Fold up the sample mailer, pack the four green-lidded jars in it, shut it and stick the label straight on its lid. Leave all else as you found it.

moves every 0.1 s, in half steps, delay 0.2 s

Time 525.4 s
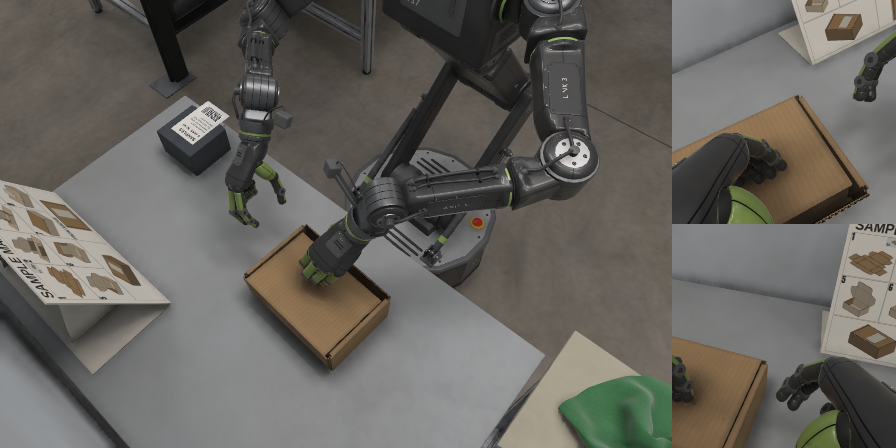C559 R459722396536587465425505434057t515511624i524584625m506583626r490540566l478539559e456697505 L488730379494591542575476561079t515500625i521406625m504406625r488406621l473405606e586677384

L507500507r496503502
L507488505
L504478504r497504501
L502468504r499501500
L502464504r501499499l499496499
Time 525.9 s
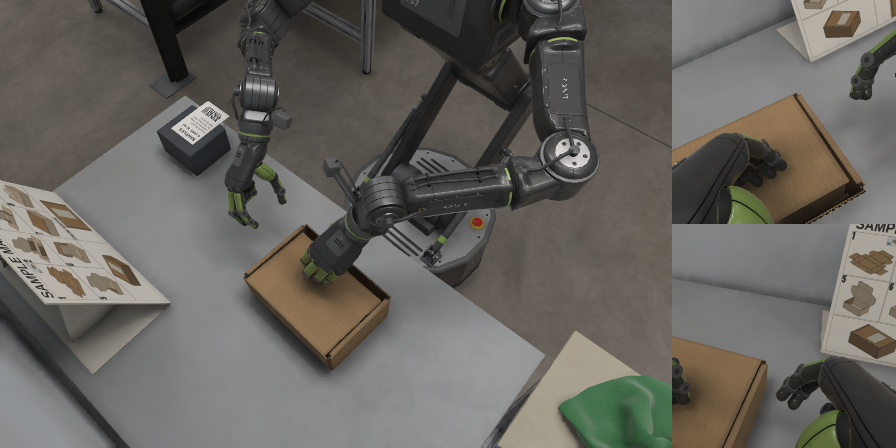C559 R459723396536587466425505434058t515510624i524584625m506583625r490540566l478539559e456697505 L489728379497590544575473561079t515500625i521406625m504406625r485408623l472405607e586676384

R500498504 L500472502r502498499l500499500
Lr502498499l500498499
Lr502499499l501502501
hold
hold
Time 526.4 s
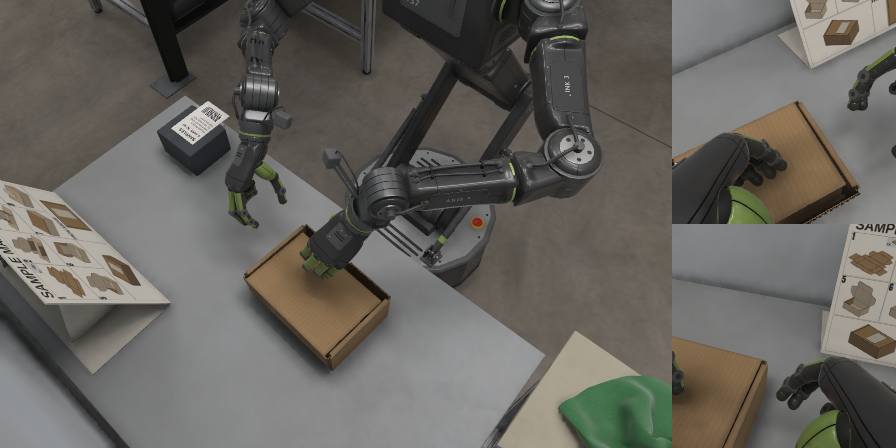C559 R459723396536587466425505434058t515510624i524584625m506583625r490540566l478539559e456697505 L489723379497590544575473561079t515500625i521406625m504406625r487406622l472403606e586674384

hold
L500496504
L501496506
hold
hold
R499498510498500502500t500501500i500498500m500499500 L502496496500500502500t500501500i500502500m500501500r500502500l500501500
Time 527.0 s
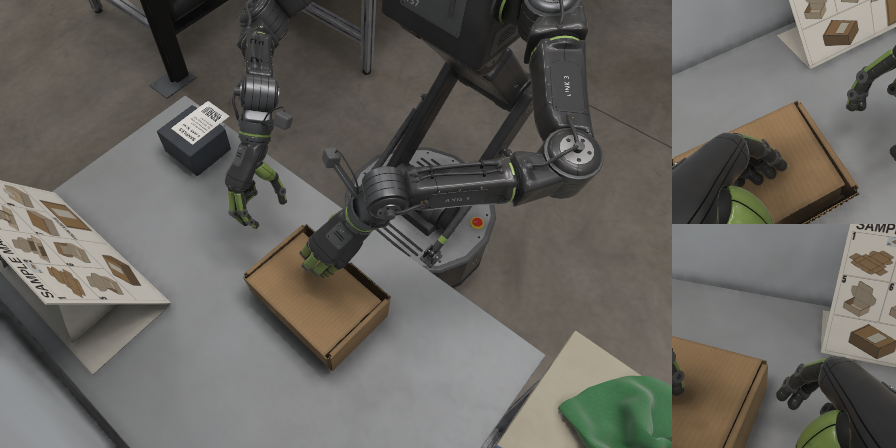C559 R459723396536587466425505434058t515510624i524584625m506583625r490540566l478539559e456697505 L489723379497590544575473561079t515500625i521406625m504406625r487406621l472404607e586674384

R495496545495502513500 L508494461495508511500t500490500i500506500m500505500r500505500l500509502e510498499
R489494584491504525500t500502500i500499500 L514490424488518521500i500511500m500511500r500511500l500509502
R486492600487504532500t500506500i500498500m500498500r500500499e470518600 L516488408485522526500t500491499i500513500m500512500r500512500l500516501
R489494602487504532500t500503500i500498500m500497500r500500501e476514601 L518490406485522526500t500492499i500512500m500512500r500512500l500514501
R489494602489504529500t500507500i500496500m500496499r500500499 L516490406485522526500t500491500i500512500m500512500r500512500l500513500
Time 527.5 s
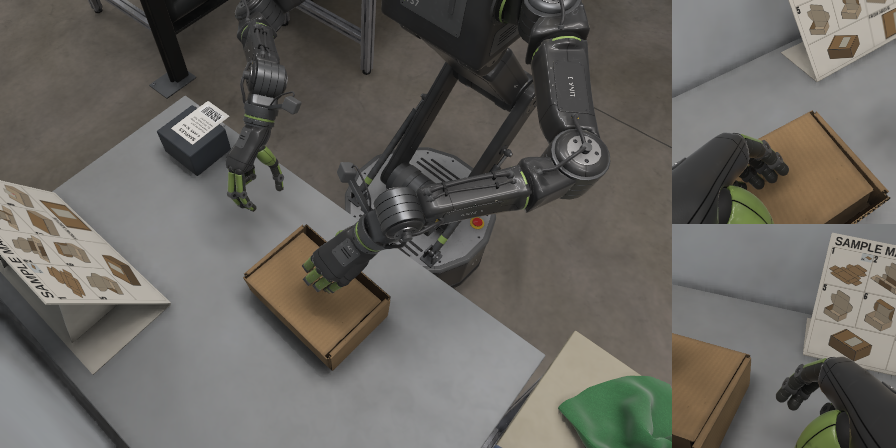C559 R456722411520589459424488436055t515513624i524582625m506582625r490540566l478539559e451701520 L491722365490591540584487553059t515491625i521417625m504416626r488416621l472416609e589675384

R486496600489504529500t500501500m500497500r500500501 L516492408485522526500t500496500i500505500m500505500r500505500l500505500
R487496588491504527500t500505500m500498500r500500499 L514494418486520524500t500497500i500505500m500506500r500505500l500505500
R490496577491504525500t500498500r500500501 L513494428486516522500t500497500i500505500m500506500r500505500l500505500
R488496578490504523500t500501500 L512494442488514517500t500496500l500505500
R487496588491504527500t500498500i500499500m500499500e508490594 L507496469t500495500i500505500m500506500r500505500l500505500
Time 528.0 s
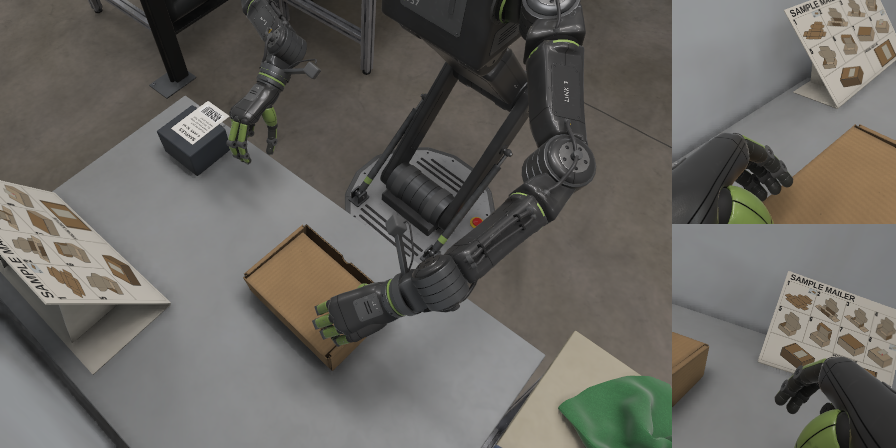C559 R451720435494586450428461442045t515518624i524578625m506578625r490540566l478539559e449704546 L494720340475591532592513536040t515483624i521429625m504429626r488428622l472430609e582679385

R486496596489504529500t500501500e513480603 Lt500495500i500505500m500506500r500505500l500505500
R486496600487504532500t500506500i500497500m500497500r500500499e521474608 Lt500495500i500505500m500506500r500505500l501505500
R486496600487504532500t500501500i500500501m500499500 L502498504t500495500i500505500m500506500r500505500l501506500
R486496600487506532500t500509499i500496500m500496499r500500498l501500499 Lt500495500i500505500m500506500r500505500l500505500
R486496598489506531500t500499500i500499500m500499500r500500501l501500500 Lt500495500i500505500m500506500r500505500l500505500
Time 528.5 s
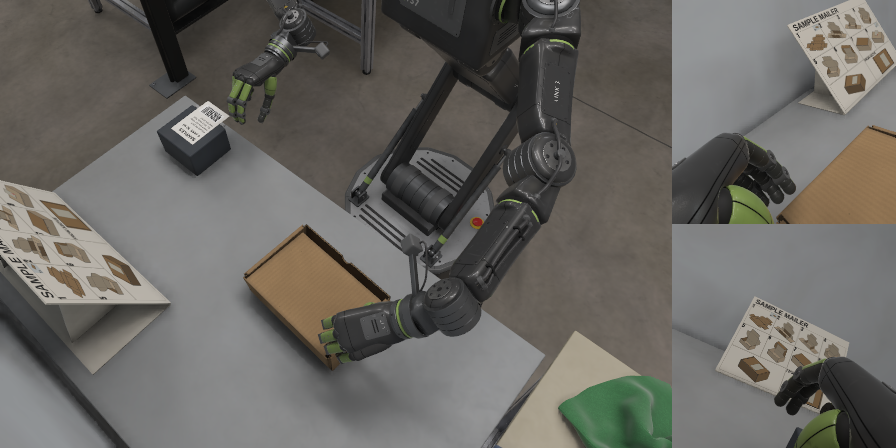C559 R446719460469575442440437450041t515520624i524576625m506576625r490540566l478539559e454698575 L494719336473591530593517532024t515476624i521437625m504438626r488436622l473438609e577679386

R484498596489506531500t500506499i500496499m500497499r500500499 Lt500495500i500505500m500506500r500505500l500505500
R484498596487506532500t500498501i500499500m500501501r500500501l500500501 Lt500494500i500505500m500506500r500505500l500505500
R484498598487506532500t500505500i500497500m500498500r500500499l500500499 Lt500494500i500505500m500506500r500505500l500504500
R481506582489504529500t500498500i500501500m500500501r500500501l500500501 Lt500494500i500506500r500505500
R474530539492502519500t500507499i500497500m500496500r500500499l500500499 Lt500494500i500505500m500502499r500505500
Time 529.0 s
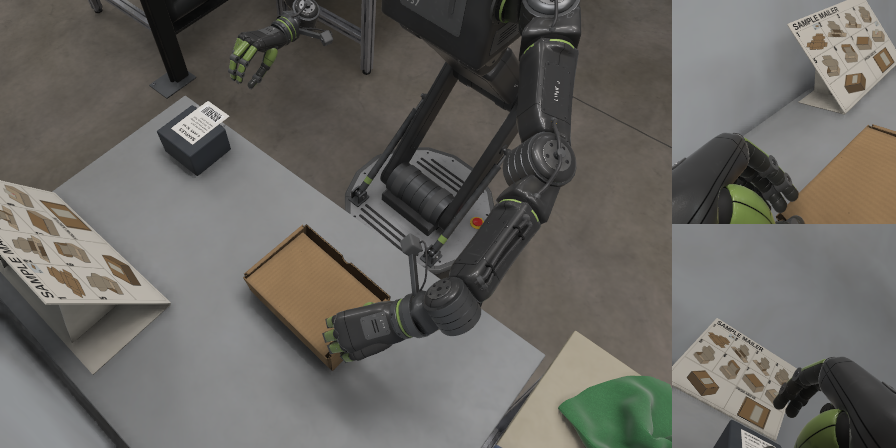C559 R442718487446555436460417461035t515523624i524573625m506574625r490540566l479539559e460680594 L494719336473591530593517532007t515468625i521444626m504447626r487444622l472446609e577679386

R464552500495502511500t500499500i501500500m500499500r500500501l500500501 Lt500494500r500504500
R459568472t500506499i500497500m500498499r500500499l500500499e499572472 Lt500494500
R464562464t500498500i500500501m500499500r500500501l500500501 Lt500494500
R482534478t500505499i499497499m500497499r500500499l500500499 Lt500493498i500504499m500502500
R498508496t500496501i500499500m500499501r500500501l500500501 Lt502481492i499511495m500505498
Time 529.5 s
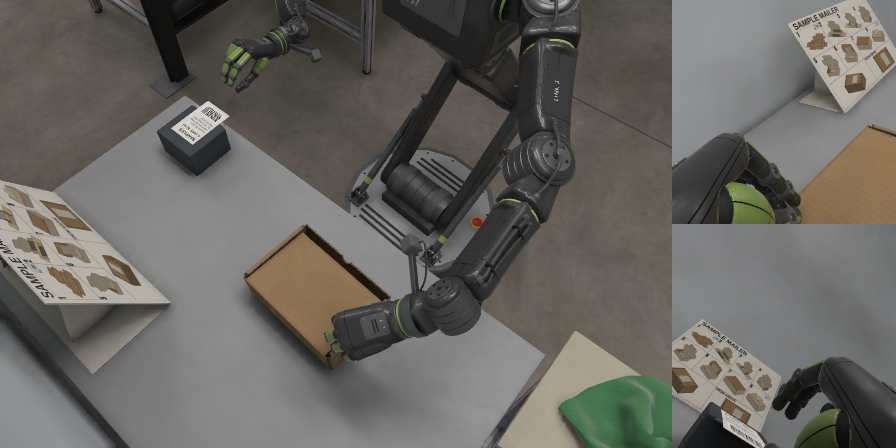C559 R432731487441547435469412465028t515528623i524571625m506571625r490540566l478539559e461690591 L494720336473591530593517532000t515460625i521449626m504449625r487449622l472447609e577679386

R502498502 Lt503474487i498516493m500507496
Lt505467482i498520490m501508495
Lt506465478i498523488m501509495
hold
L502498500i498523488m501509495
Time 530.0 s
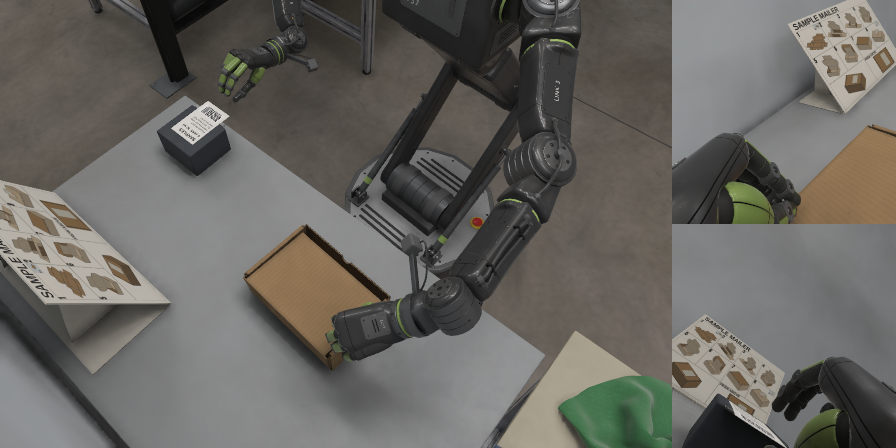C559 R432733486441547435468412465031t515524624i524570625m506570626r490540566l478539560e461692590 L494719336473591530593517532000t514453622i521449626m504452624r487449622l472447609e577679386

Lt507469480
hold
hold
R491506491
R482514480
R477516476
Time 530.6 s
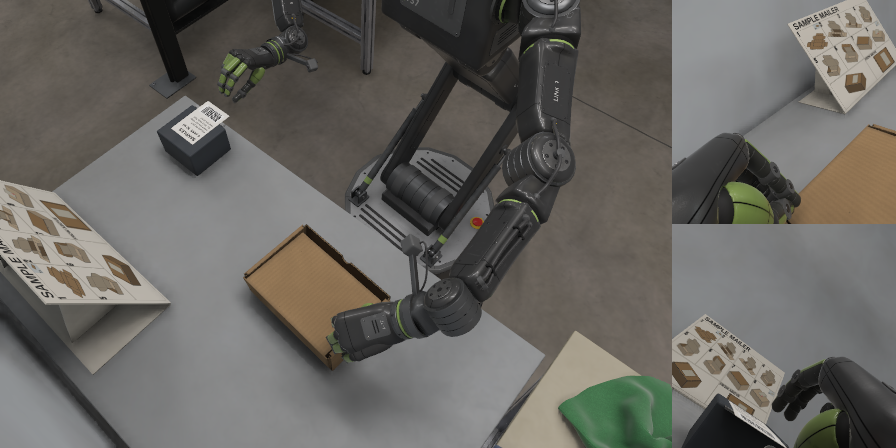C559 R431733486441547435468412465031t515524624i524570625m506570626r490540566l478539560e461693590 L495720336473591530593517532000t513452621i521449626m502452624r487449622l472447609e577679386

R479514476
R477506474 L502498502
R477500476
R486498485
hold
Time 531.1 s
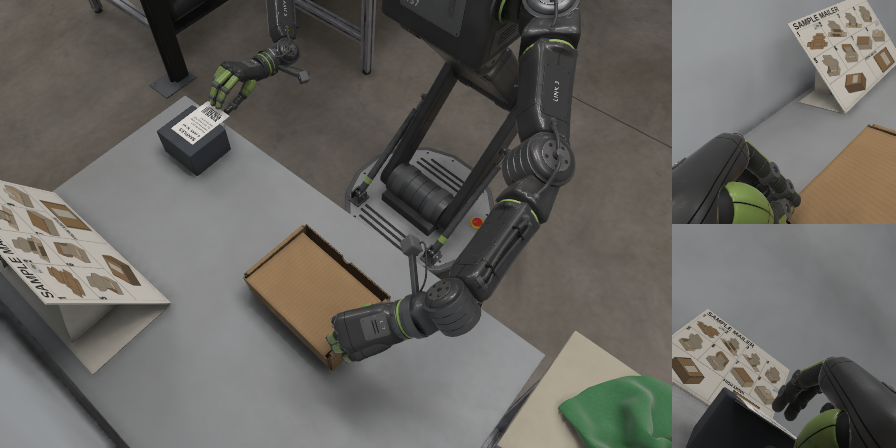C559 R425737478441547435468412465031t515524624i524570625m506570626r490540566l478539560e460699584 L494720336473591530593517532000t513452621i521449626m502452624r487449622l472447609e577679386

hold
Rt500505500i500495500m500494500
hold
Rt500505500i500495500m500494500
Rt500501500i500499500m500499500
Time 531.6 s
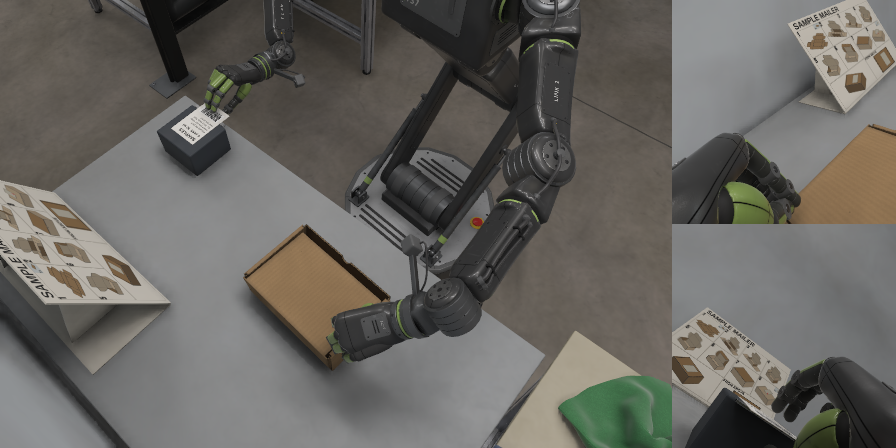C559 R424737477441547435468412465024t515528624i524566625m506566626r490540566l478539560e460699584 L495720336473591530593517532000t513452621i521449626m502452624r487449622l472447609e577679386

Rt500505499i500497499m500497499r500500499l501500499
Rt500502500i500497500m500498500l501500500
Rt500503499i500498500m500497499l500500499
Rt500506498i499497499m500496498r500501498l500501498
Rt500501500i500499500m500499500r500501500l500501500
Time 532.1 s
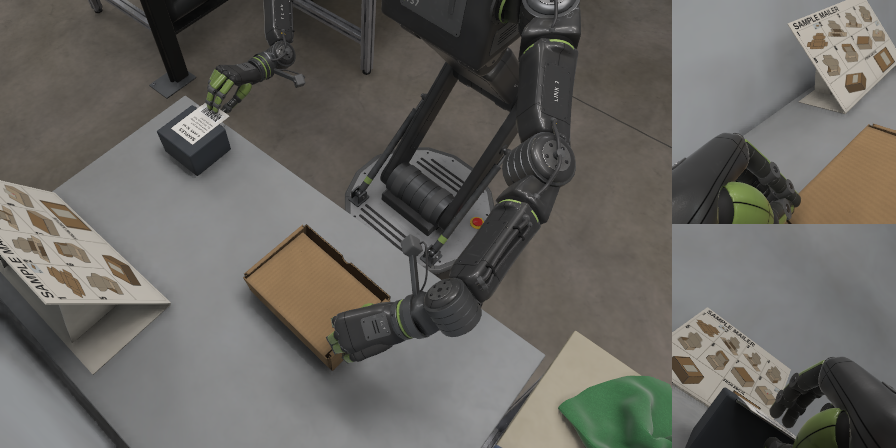C559 R424737477441547435468412465015t516532624i524562625m506562625r490540566l479539559e460699584 L495720336473591530593517532000t513452621i521449626m502452624r487449622l472447609e577679386

Rt500504500i500498500m500498500r500500499l500500499
Rt499500501i500498500m500497501r500500501l500499501
Rt500502501i500496501
Rt500502501m500496501r500500501
Rt500503500i500496500m500501500
Rt500505500i500493499m500501500
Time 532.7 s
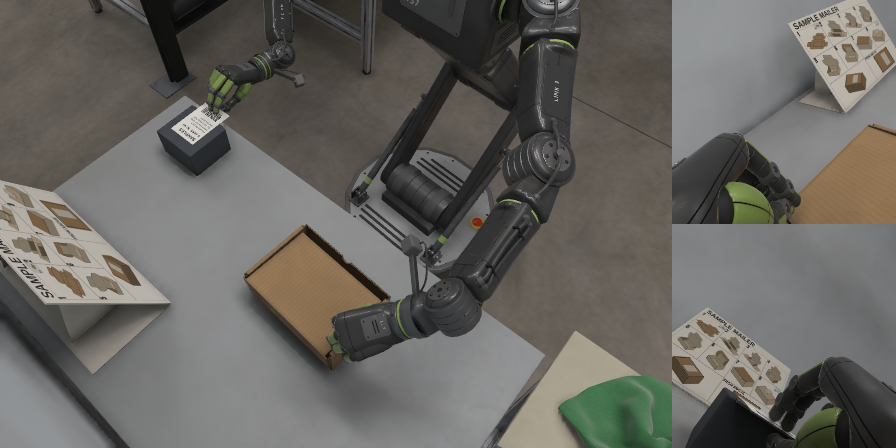C559 R424737477441547435468412465007t515536624i524559626m506558625r490541565l478539559e460699584 L495720336473591530593517532000t513452621i521449626m502452624r487449622l472447609e577679386

Rt500505500i500497499
Ri500499499
Rt500502499i499496499m500498499
Rt500505497i499493498m500496498r500500499l501501499
Rt501509496i498491497m500494497r500500497l501501497
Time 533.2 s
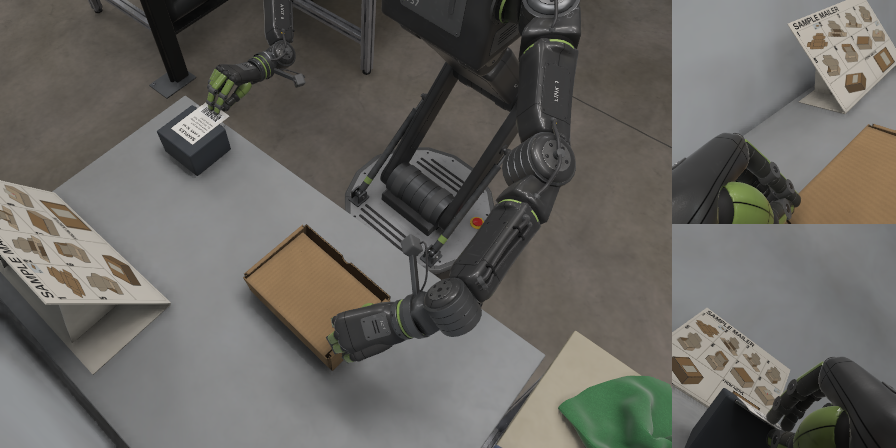C559 R423737477440547435468412465002t515541624i524557626m506558625r490540566l478539559e460699584 L495720336473591530593517532000t513452621i521449626m502452624r487449622l472447609e577679386

Rt501510496m500495498
Rr500500497
Rr500500497l500500498
Rt501509497l500500498
Rr500500497l500500498
R502496502r500500497l500501498
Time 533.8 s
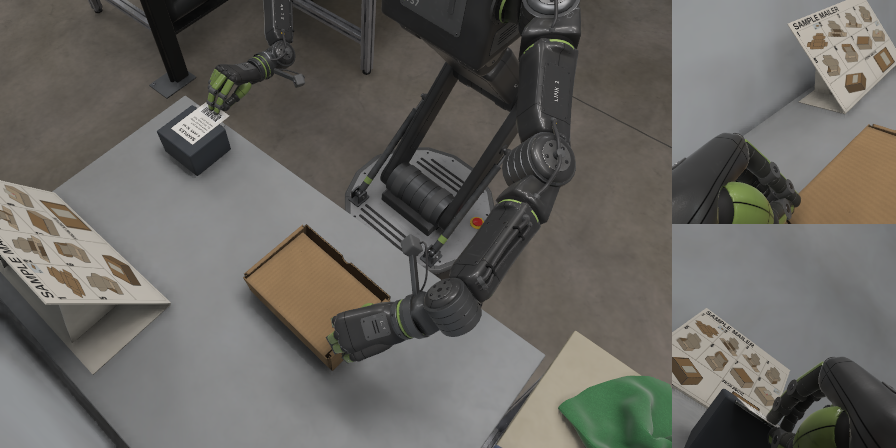C559 R423736477440547435469412465000t515541623i524555626m507556624r490540561l479540555e460699584 L495720336473591530593517532000t513452621i521449626m502452624r487449622l472447609e577679386

R502478502
R504458502r500501498l500501498
R507448505
R511444511
R511446513r499501499l500501499
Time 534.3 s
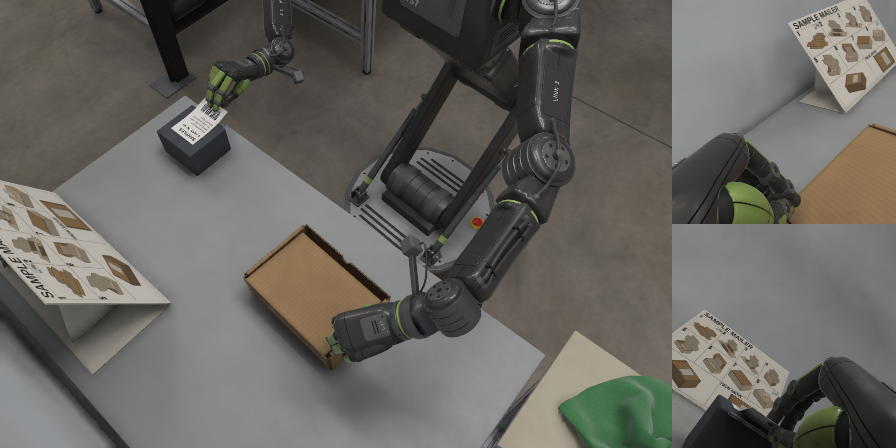C559 R424731477441547435468412465000t515543623i524553625m507555624r490541558l478541552e459695586 L494720336473591530593517532000t513452621i521449626m502452624r487449622l472447609e577679386

R511448513
R511450513
R512450515r500501499
R514450515
R515452506
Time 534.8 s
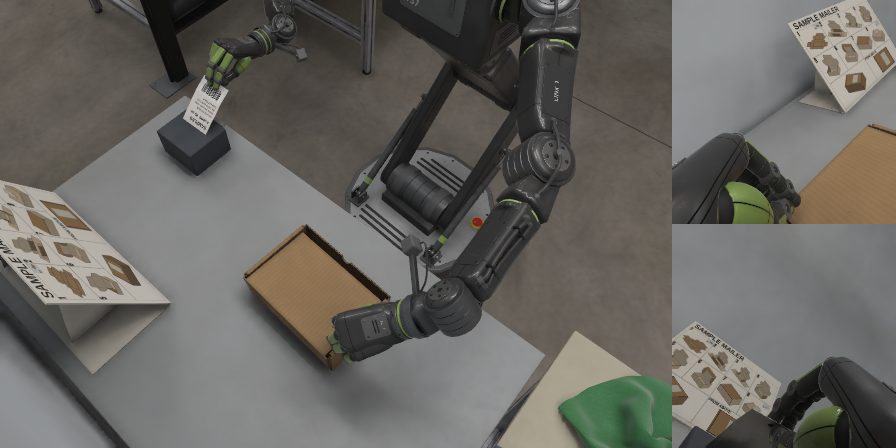C559 R427717481441547435468412465000t515543623i523553625m507555624r490542557l478542551e459684591 L495720336473591530593517532000t513452621i521449626m502452624r487449622l472447609e577679386

R521470474
R530490439e490564459
R532500422500502500500e488584439
R534500420
R536500422
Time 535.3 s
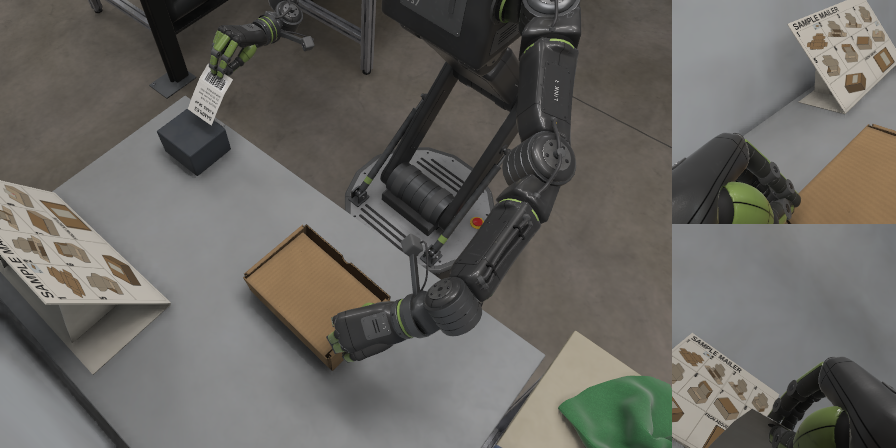C559 R432709473440547435468412465000t515543623i523553625m507555624r490542556l478542551e457692585 L495720336473591530593517532000t513452621i521449626m502452624r487449622l472447609e577679386

R534500424
R534500424
R534500424500502500500e503556411
R534500424e507546409
R532500422e511540410
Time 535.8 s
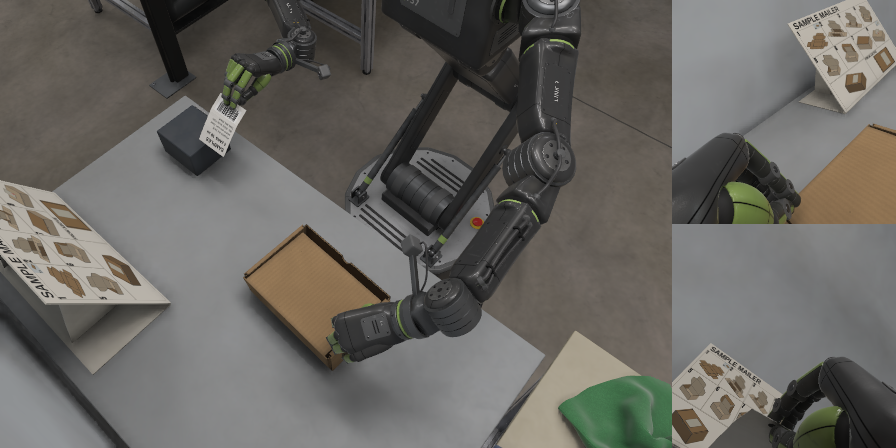C559 R441710451440547436468412466000t515543623i523553625m507555624r490542556l478542551e457711563 L495720336473591530593517532000t513452621i521449626m502452624r487449622l472447609e577679386

R532498424e515534412
R534500426500502500500e519530412
R534500426e523524413
R532498424e525516415
R532500424e527512417
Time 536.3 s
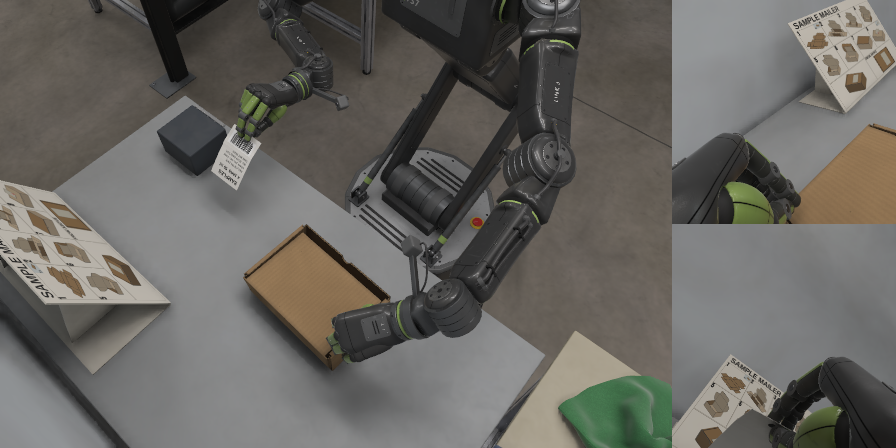C559 R450711430438548437467412466000t515543623i523553625m507555624r490542556l478542551e462721538 L495720336473591530593517532000t513452621i521449626m502452624r487449622l472447609e577679386

R532500424500500502500e527508417
R532500426e532502418
R532498426498502500500e534498420
R532498426e536492420
R532498424
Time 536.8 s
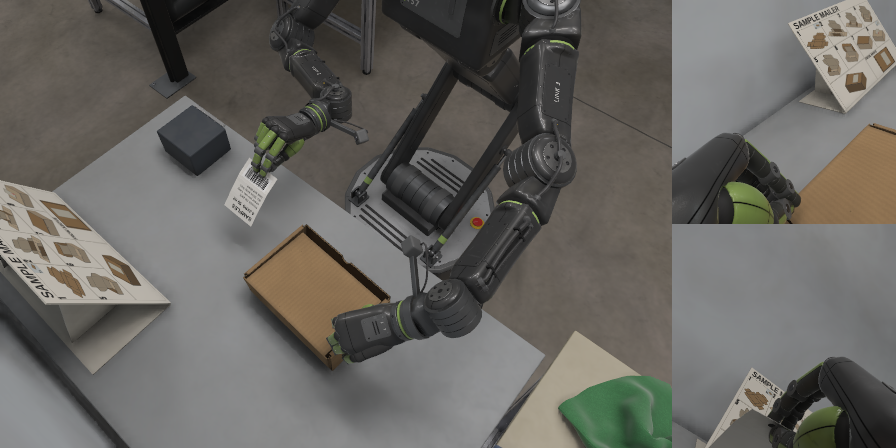C559 R459711408437547438467412466000t515543623i523553625m507555624r490542556l478542551e471722515 L495720336473591530593517532000t513452621i521449626m502452624r487449622l472447609e577679386

R532498426500500500500
R532500426500502500500e540476425
R532500424e528456421
R529498431t500507498i499496499m499497499e520444423
R516496460e511460453
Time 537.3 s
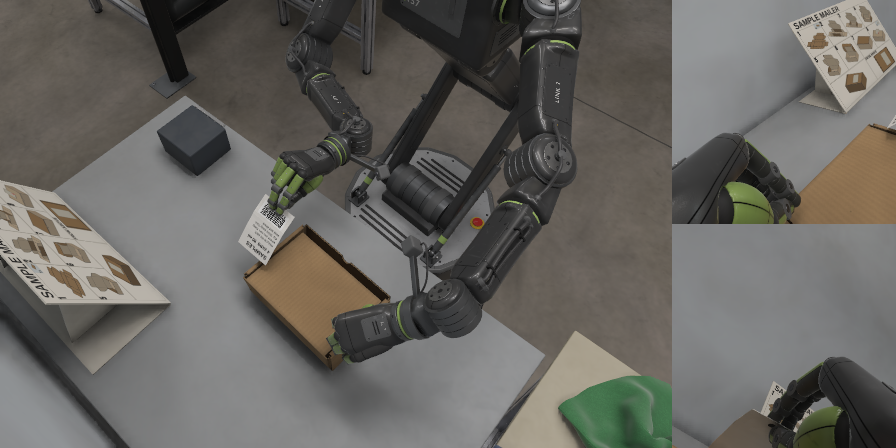C559 R469712386437547439466412467000t515543623i523553625m507555624r490542556l478542551e481716494 L495720336473591530593517532000t513452621i521449626m502452624r487449622l472447609e577679386

R505496491
hold
Rt501508497i499495498m500496498
hold
hold
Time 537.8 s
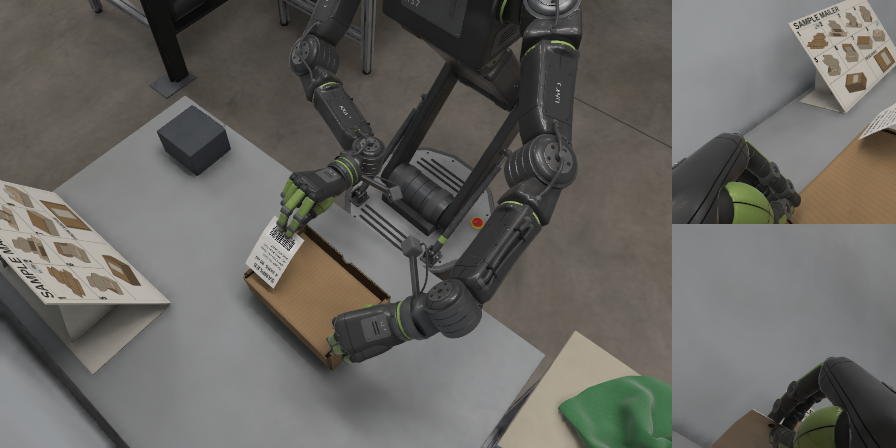C559 R472712378437547439466412467000t515543624i523553625m506555625r490542556l478542551e482711489 L495720336473591530593517532000t513452621i521449626m502452624r487449622l472447609e578679386

L499496506
L497496508 B500502500
L495498511 B500505500
L491498513 B500508500
L490498517 B500509500
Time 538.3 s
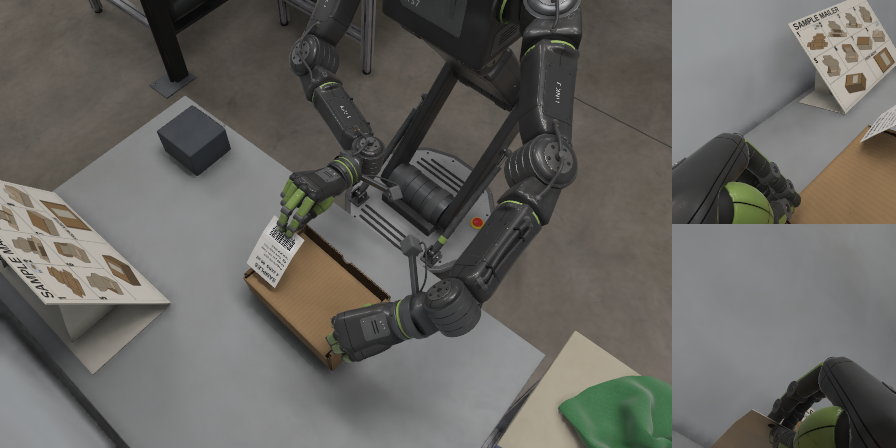C559 R472712378437547439466412467000t515543623i523553625m506555624r490542556l478542551e483711488 L494720336473591530593517532000t513452621i521449626m502452624r487449622l472447609e578679385

L486496520 B500511500
L482494522 B500513500
L478496524 B500514500
L480498524 B500514500
L479496526 B500515500
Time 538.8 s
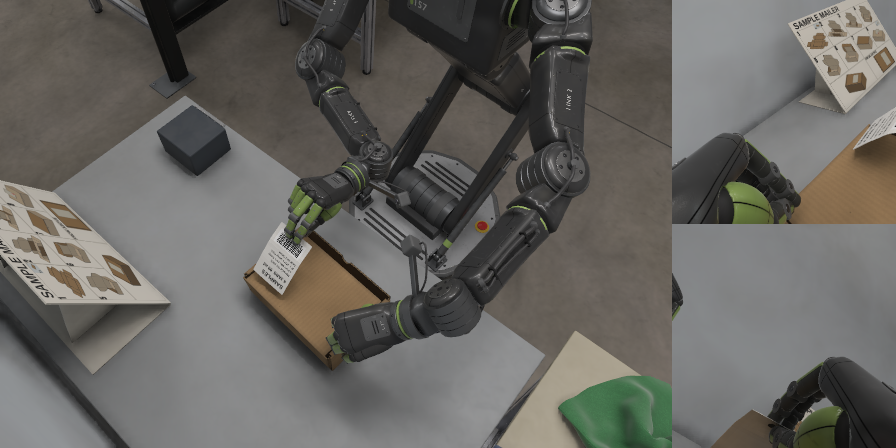C559 R476712373437547439466412467000t515543623i523553625m506555624r490542556l478542551e488711483 L494720336473591530593517532000t513452621i521449626m502452624r487449622l472447609e584680381

L479496526 B500515500
L480496524 B499515499
L482496524e498496500 B499514499
L484496522 B500512500
L486496518 B500510501
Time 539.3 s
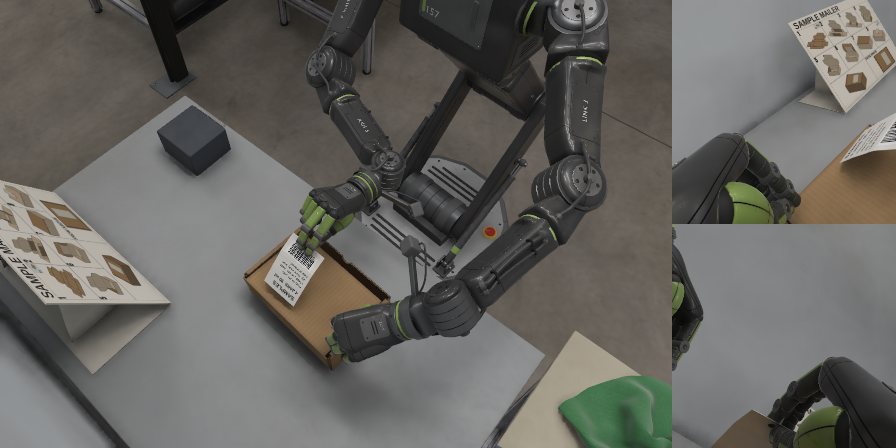C559 R482712368437547439466412467000t515543623i523553625m506555624r490542556l478542551e493711478 L494720336473591530593517532000t513452621i521449626m502452624r487449622l472447609e589681375

L486498518 B500509500
L492498515 B500507500
L497496508 B500504500
L498496504
hold
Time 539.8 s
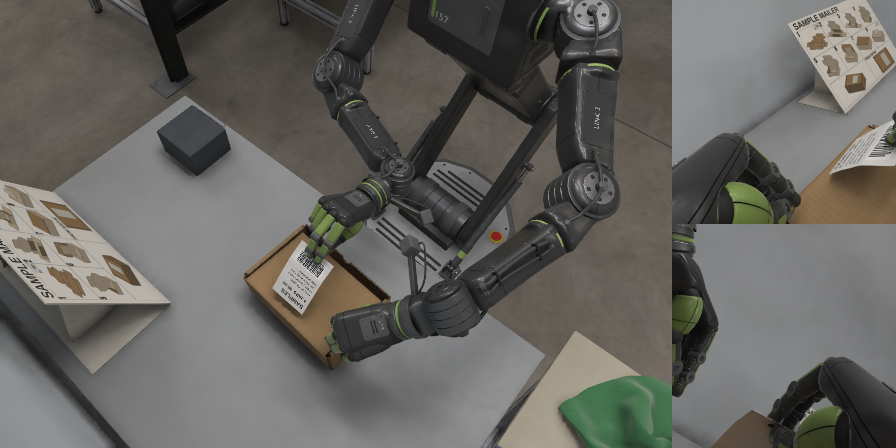C559 R485712364437547439466412467000t515543623i523553625m506555624r490542556l478542551e496711475 L495720336473591530593517532000t513452621i521449626m502452624r487449622l472447609e592681372

hold
hold
hold
R503512494495508494500e522490478
R505526487489516491500e538482462
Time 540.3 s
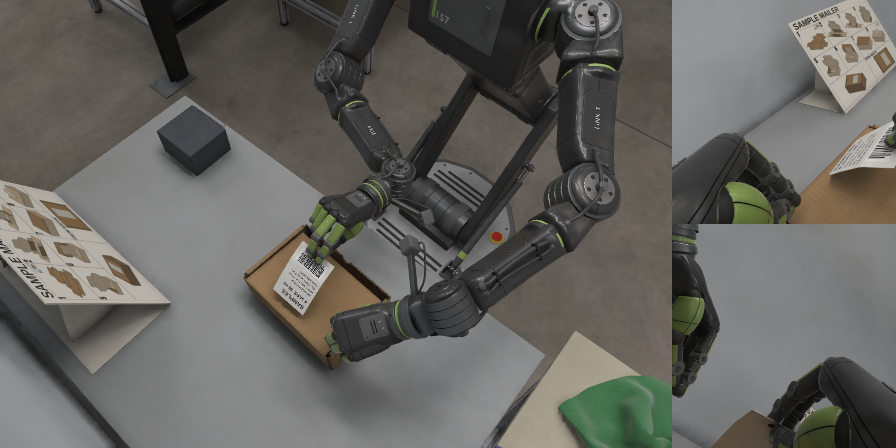C559 R485712364437547439466412467000t515543623i523553625m506555624r490542556l478542551e496711475 L494720336473591530593517532000t513452621i521449626m502452624r487449622l472447609e592681372

R507528493491512495500e527484471
R507526505e507490487 L497500508
R507524513e498494496 L477510531
R512524517e498496498 L457524553500502500500
R512526517e504502502 L448528564
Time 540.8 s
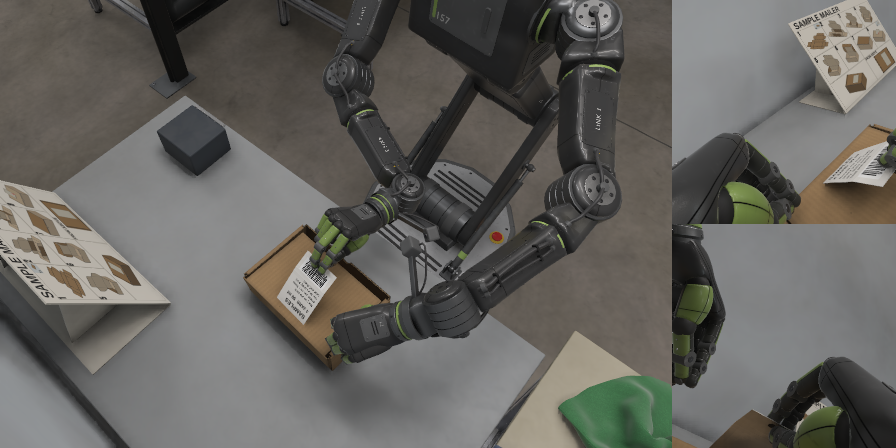C559 R487719363434547441460412474000t515543623i523553625m506555624r490542556l478542551e501708469 L494720337473591530593517532000t513452621i521449626m502452624r487449622l472447609e591681372

R512526515e508508503 L448526562
R513526513 L448522564
R511524511 L452520561
R507514507 L470520539
L492524515
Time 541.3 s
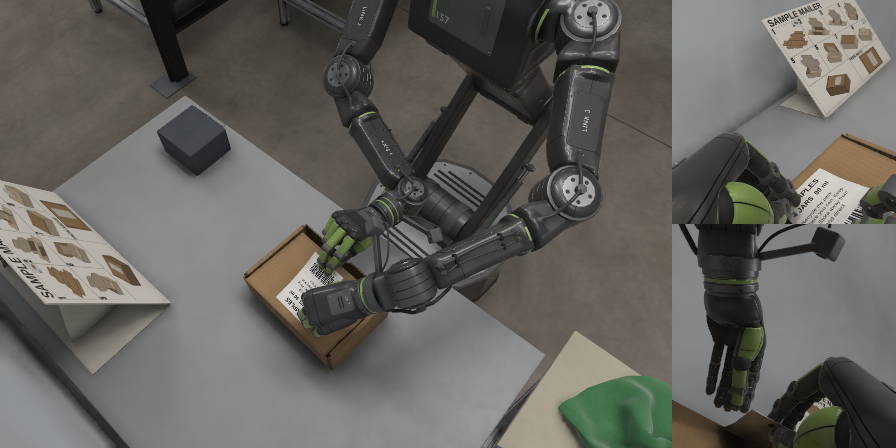C559 R490727366434547441460412474000t515543623i523553625m506555624r490542556l478542551e502710470 L479728353473591531593517531000t513452621i521449626m502452624r487449622l472447609e584685375

R500498502 L502526502498500500500
L502522502
L502520504
hold
hold
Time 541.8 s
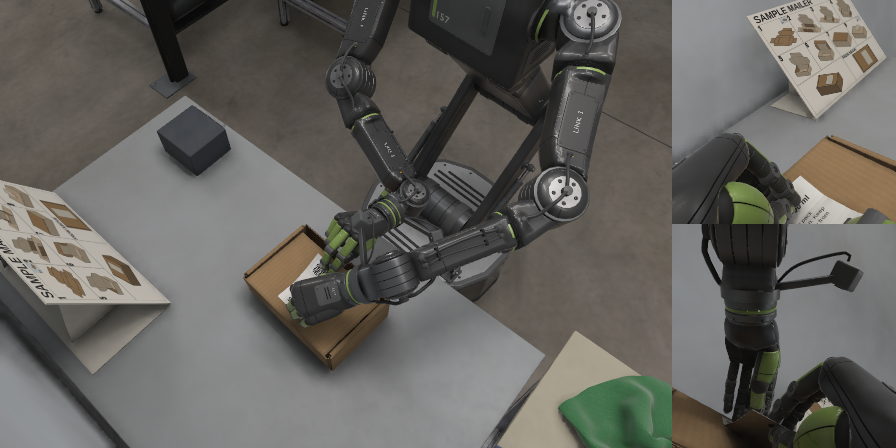C559 R491728366434547441460412474000t515543624i523553625m506555624r490542556l478542551e503711470 L476732356472591530593519531000t513452621i521449626m502453624r488451620l472447609e583688376

hold
R498492500t500504498i500498499m500498499
R494486499t500499500i500499500m500499500
R494484499t500498500i500502500m500502500
R494486499t500496500i500504500m500505500
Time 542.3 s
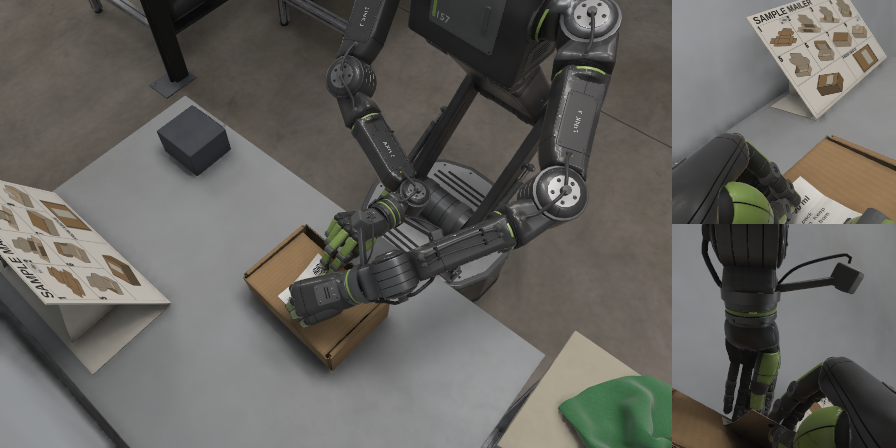C559 R490727366434547441460412474000t515542623i524553625m506555624r490542556l478542551e502710470 L476733356472591529593519531000t513452621i521449626m502453624r488452619l472447609e583688376

R498490502t500488500i500512500m500511500r500499502l500499501
Rt500483500i500513500m500510500r500497503l501498505
R503498506t500484500m500507501r500498506l500499503
R505498506t500489500r500499504l501499505
R505498506t500494500r500500503l500499504
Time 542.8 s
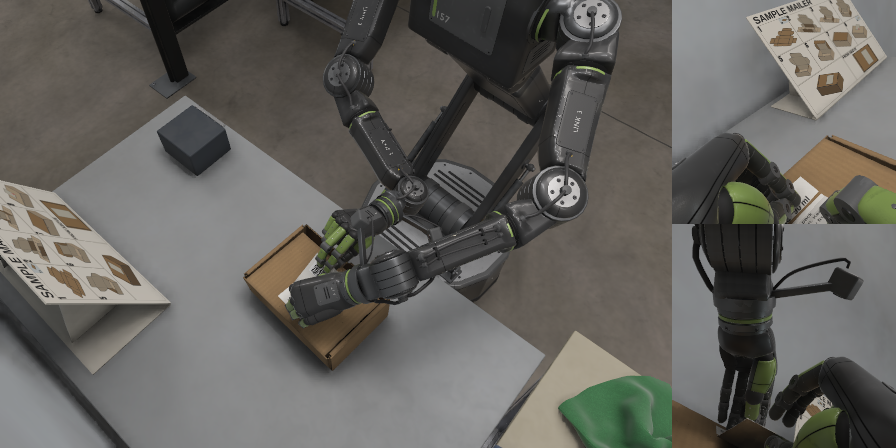C559 R489725366434547441460412474023t515527624i524565625m506566624r490540559l478540554e501710470 L476733356472591529593519531000t513452621i521449626m502453624r488452619l472447609e583688376

R507498505t500498500m500501500r500500502
R507496507t500501500r500500502l500499502
R509496507t500503500r500500502
R507498507t499504500r500500502l501500501
R507498507t499504499r500500502
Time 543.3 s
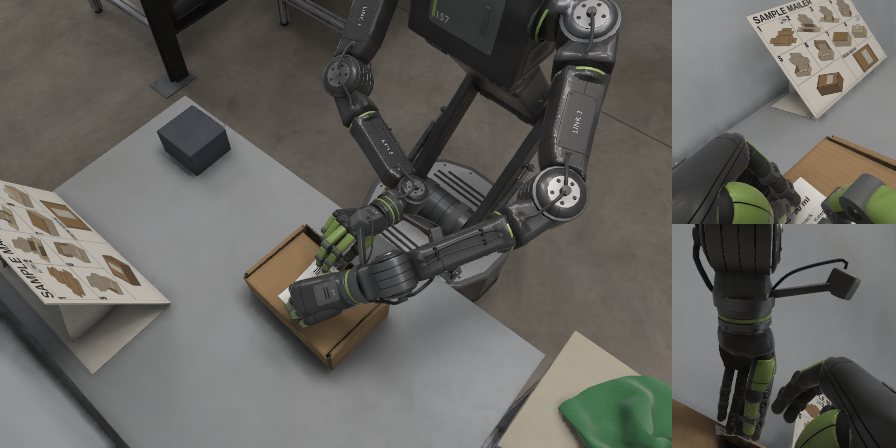C559 R490725367434547441460412474033t516520624i524568625m506568625r490540564l478539559e501710471 L476733356472592529593519531000t513452621i521449626m502453624r488453619l472447609e583688376

R507496507t499504499
R509496505t499504499
R507496505
R507496507t498503500
R507496507t498503500
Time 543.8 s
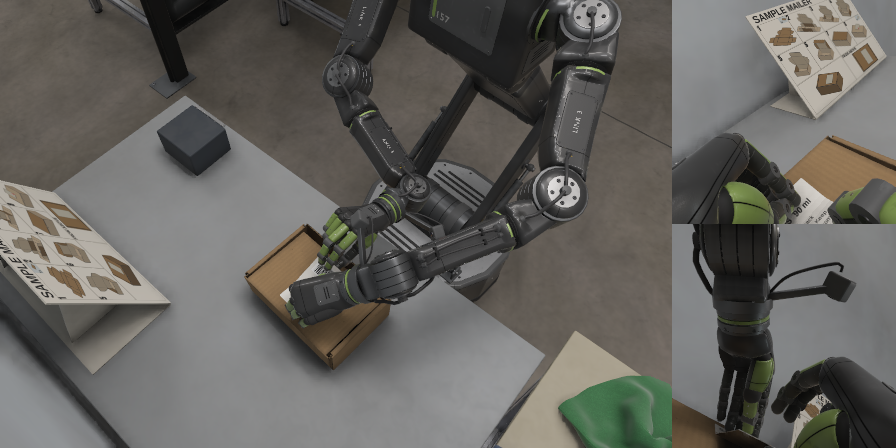C559 R491725367434547441460412474029t516524624i524568625m506568625r490540566l479539559e501711471 L476733356472592529593519531000t513452621i521449626m502453624r488454618l472447609e583688376

R509496507
R509496507
R509496509
R507498509t500499500
R507500507t501499500
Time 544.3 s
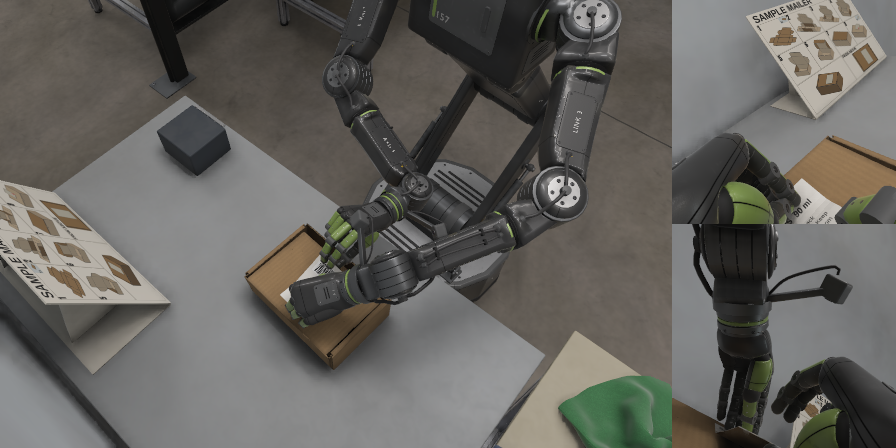C559 R493725369434547441460412474026t514527624i524568625m506568625r490540566l479539559e501711472 L476733356472592529593519531000t513452621i521449626m502453624r488454618l472447609e583688376

R507500507
R505500508
hold
hold
R500498502
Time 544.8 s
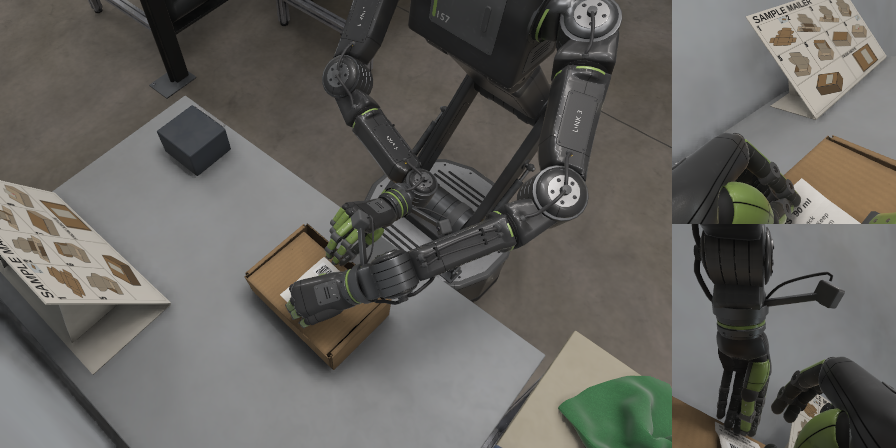C559 R494725370434547441460412474027t515526624i524568625m506568625r490540566l479539559e501712473 L476733356472591529593519531000t513452621i521449626m502453624r488454618l472447609e583688376

hold
R497496506
R487482526
R471466547t500499500i500501500m500501500e443498534
R454460557e430492546
R442460556t500496500i500504500m500504500e431490551 L506512503
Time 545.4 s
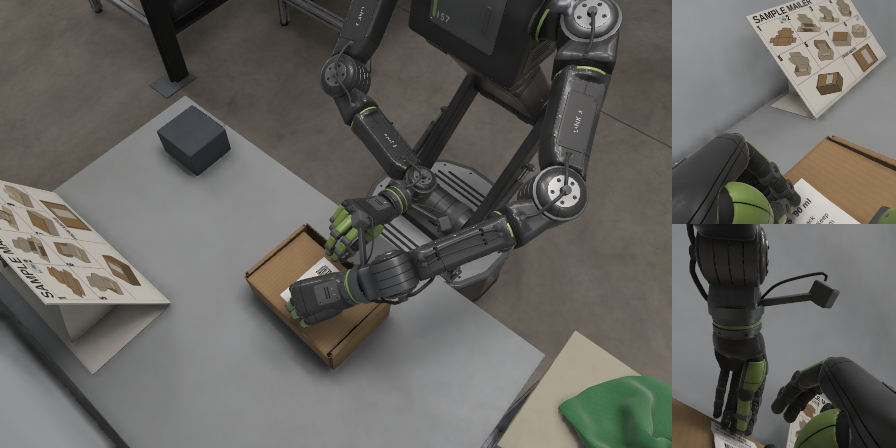C559 R493723374434547441460412474027t515526624i524568625m506568625r490540566l479539559e494712477 L476733356472591529593519531000t513452621i521449626m502453624r488454618l472447609e583688376

R435464555e435488553 L514496515
R433470553500500500500t500494500i500506500m500506500e440486557 L523480526
R433468553m500504500e444484558 L525484532
R437470553e450482556 L523496528
R461482534 L514510519
